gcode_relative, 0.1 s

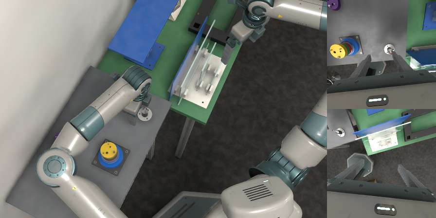R 457 -416 300, 0 0 -100, 0 -100 0, 128. L 553 -45 129, -1 1 -100, 44 -90 -1, 80. Base. Camera 173 246 1373, 25 -28 -93, -65 -75 5

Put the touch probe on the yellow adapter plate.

T2 G91 G1 X0.8 Y-5.2 Z-3.4 A-0.6 B0.2 C0.7 S79.8
